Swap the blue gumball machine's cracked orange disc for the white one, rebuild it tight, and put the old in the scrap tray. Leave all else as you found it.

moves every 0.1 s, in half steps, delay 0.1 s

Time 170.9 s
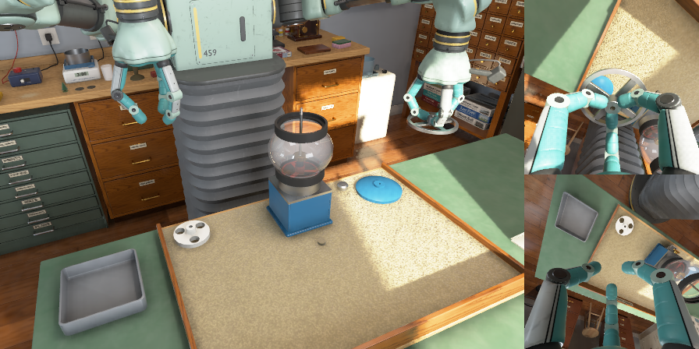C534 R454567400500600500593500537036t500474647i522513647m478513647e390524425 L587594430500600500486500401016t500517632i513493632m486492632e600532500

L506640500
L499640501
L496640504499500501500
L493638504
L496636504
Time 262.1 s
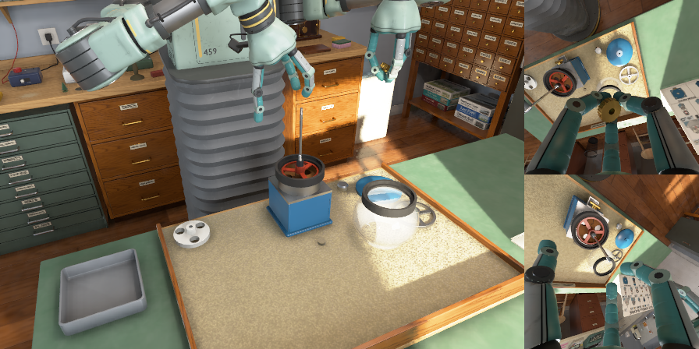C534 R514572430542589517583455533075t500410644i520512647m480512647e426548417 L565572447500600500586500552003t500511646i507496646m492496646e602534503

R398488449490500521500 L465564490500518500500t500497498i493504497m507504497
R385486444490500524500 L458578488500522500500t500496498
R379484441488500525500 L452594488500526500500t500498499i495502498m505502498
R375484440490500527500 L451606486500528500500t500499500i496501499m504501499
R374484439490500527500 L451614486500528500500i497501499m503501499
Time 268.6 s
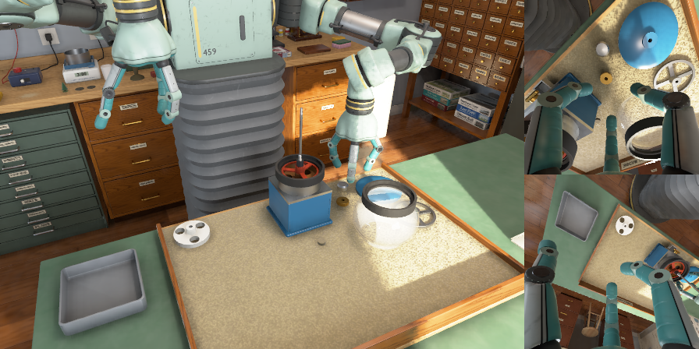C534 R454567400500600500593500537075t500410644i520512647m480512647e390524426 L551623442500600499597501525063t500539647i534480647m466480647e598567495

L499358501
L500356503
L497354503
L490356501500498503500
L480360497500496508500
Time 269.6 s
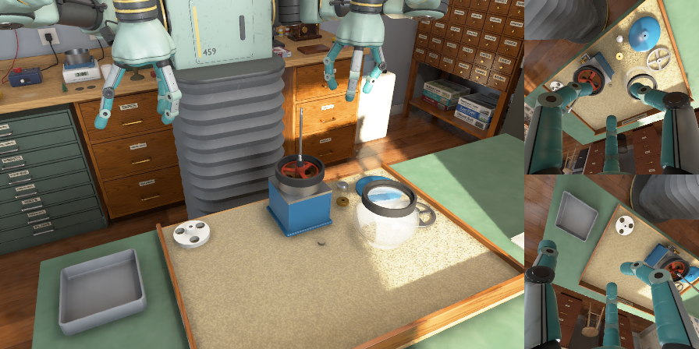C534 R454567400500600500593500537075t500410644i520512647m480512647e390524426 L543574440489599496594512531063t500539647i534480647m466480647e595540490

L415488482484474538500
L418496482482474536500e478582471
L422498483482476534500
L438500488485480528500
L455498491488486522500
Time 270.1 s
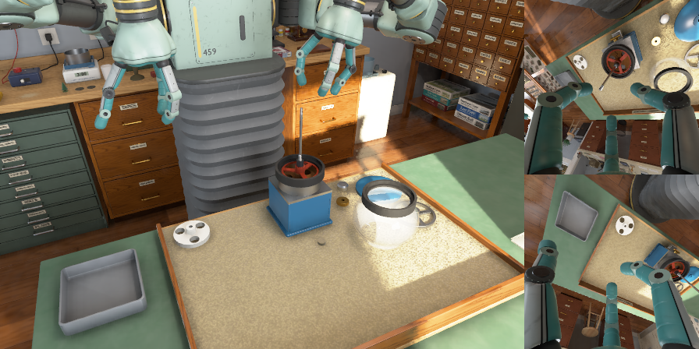C534 R454567400500600500593500537075t500410644i520512647m480512647e390524426 L527572436467593482582537544063t500539647i534480647m466480647e592553485

L473498495
L487498498496496507500
hold
L499498501
hold
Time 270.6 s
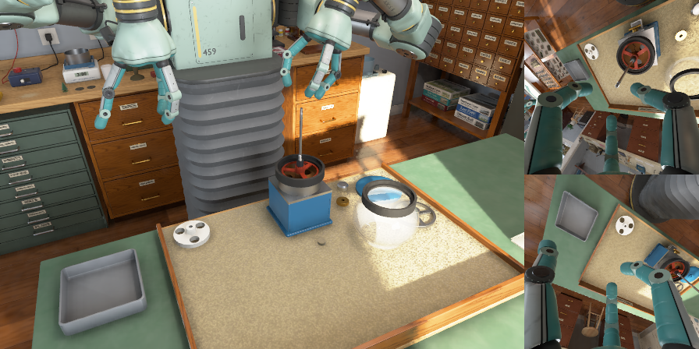C534 R454567400500600500593500537075t500410644i520512647m480512647e390524426 L521572434460588475575547547063t500539647i534480647m466480647e590559483

hold
Lt500523500i494504500m506504500
Lt500521502
Lt500519501
Lt500512501
Lt500512500
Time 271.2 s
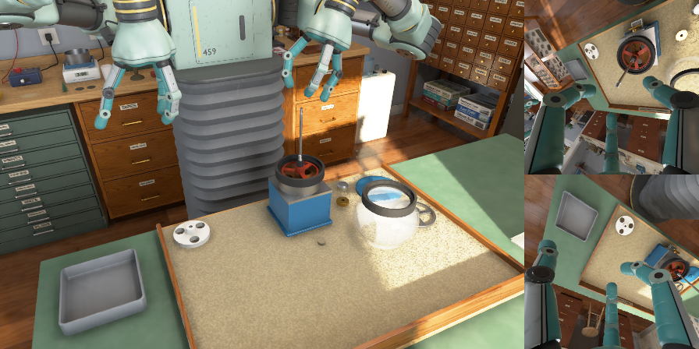C534 R454567400500600500593500537075t500410644i520512647m480512647e390524426 L521572434460588475575547547069t500560648i529483647m471484647e590560483

Lt500511500i499500500
Lt500511499
Lt500511498
Lt500512497
Lt500510497
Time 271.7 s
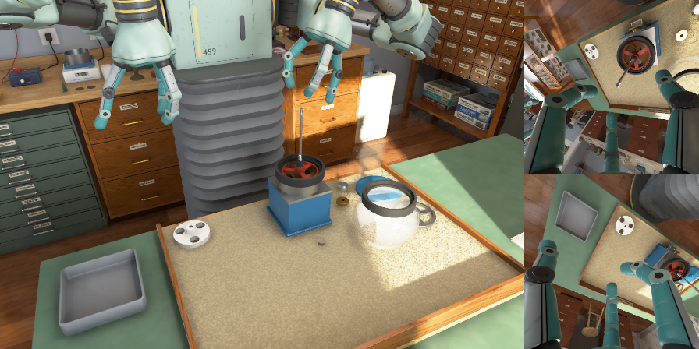C534 R454567400500600500593500537075t500410644i520512647m480512647e390524426 L521572434460588475575547547079t500578648i528484647m472484647e590560483

Lt500506498
hold
hold
L500516503t500503499
L500536503
L500568503
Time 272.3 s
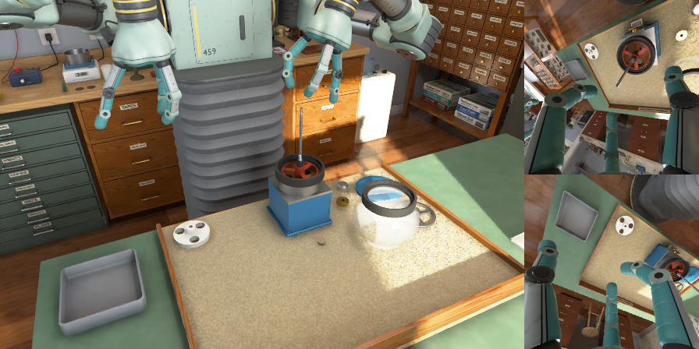C534 R454567400500600500593500537075t500410644i520512647m480512647e390524426 L521572434460588475575547547086t500589644i528484647m472484647e590560483

L499590501
L500608503
L500614503
L500616503
L497614503
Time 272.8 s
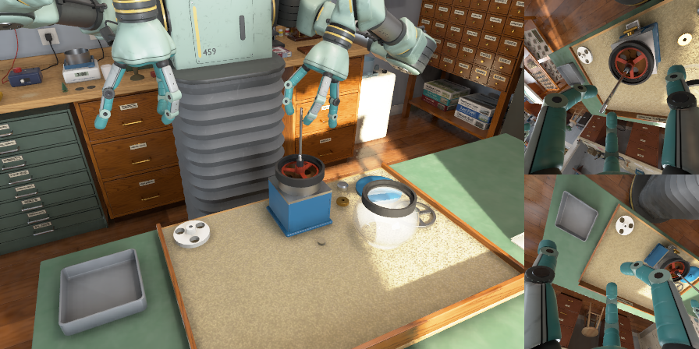C534 R454567400500600500593500537075t500410644i520512647m480512647e390524426 L521589434460588475575547547088t500591644i528484647m472484647e591572487

L496602501
L499590501
L500570500
L501556501
L500534503
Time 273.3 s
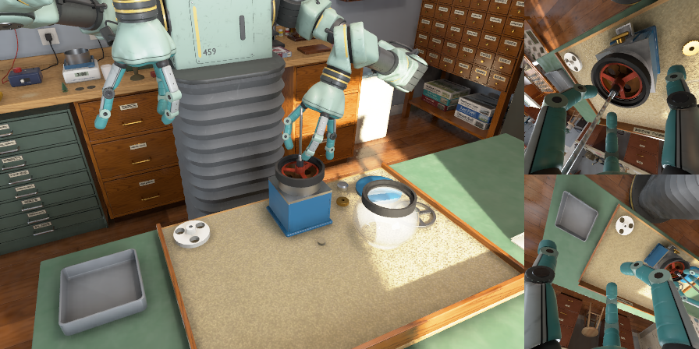C534 R454567400500600500593500537075t500410644i520512647m480512647e390524426 L521608433460588475575547547088t500591644i528484647m472484647e590584493

L500518503
hold
hold
hold
hold
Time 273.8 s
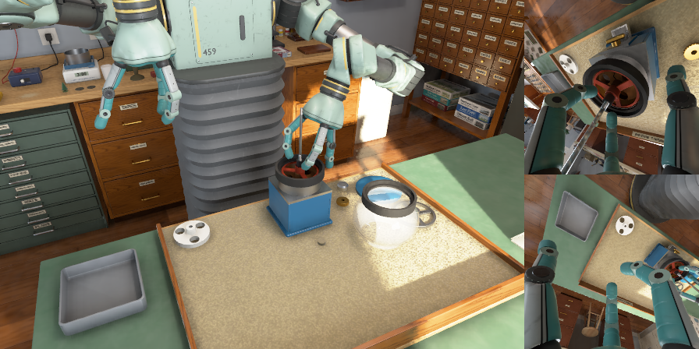C534 R454567400500600500593500537075t500410644i520512647m480512647e390524426 L521613433460588475575547547088t500591644i528484647m472484647e590587495

L500508503
L500520503
L500526503
L500524503
L500514503
hold
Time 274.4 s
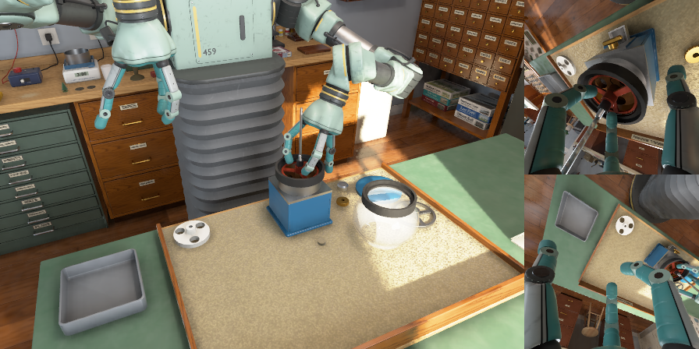C534 R454567400500600500593500537075t500410644i520512647m480512647e390524426 L521617433460588475575547547088t500591644i528484647m472484647e589589496

hold
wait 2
Li496503502m505502502
hold
Li496503501m505502501
Li495503501m505503501
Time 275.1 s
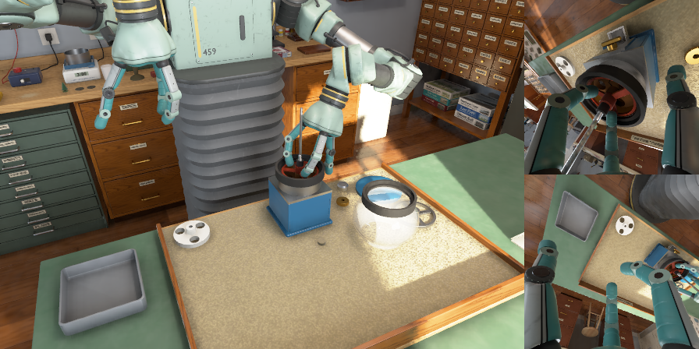C534 R454567400500600500593500537075t500410644i520512647m480512647e390524426 L521618434460588475575547547084t500591644i526485648m475485648e589590496

Li494503500m504503501
Li494503500m504504501
Li493504499m504505500
Li493504499m505506499
Li493504499
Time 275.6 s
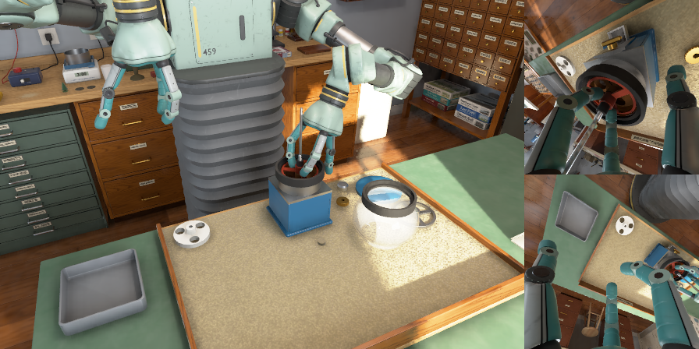C534 R454567400500600500593500537075t500410644i520512647m480512647e390524426 L521617434460588475575547547076t500591644i519489649m479487650e589589496

Li492504498
Li493503498m502503500
Li494503498m501502500
hold
hold
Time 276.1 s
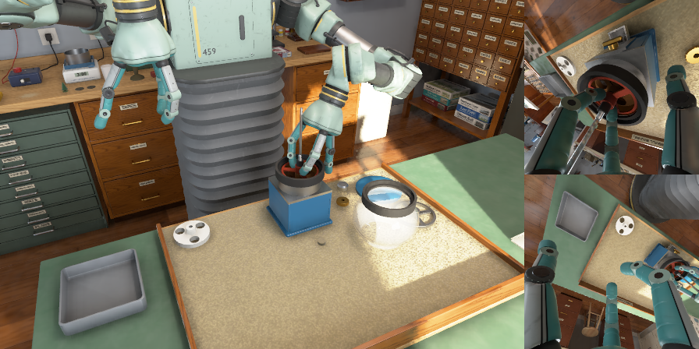C534 R454567400500600500593500537075t500410644i520512647m480512647e390524425 L520617434460588475575548546071t500591644i516491649m481489650e589589496

L501496501
L503486503
L504474501
L504458501m501502500
L504440501m502502500
L503426503
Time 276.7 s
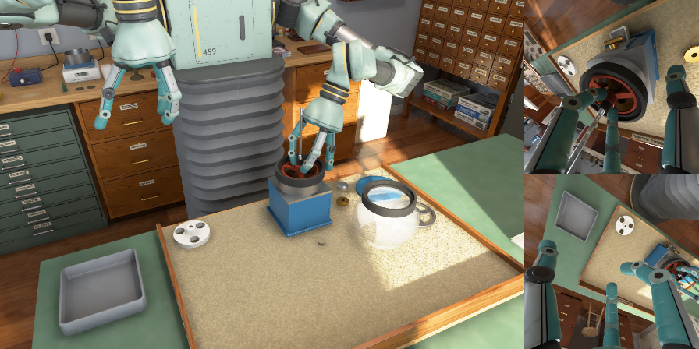C534 R454568399500600500593500537075t500410644i520512647m480512647e390524425 L521615434460588475575547547070t500591644i516493649m481491650e590588496

L500424503i496501499
L497428503i495502499
L496446501503500494500
L496464501506500489500i495502498
L496482499509500483500i494502498
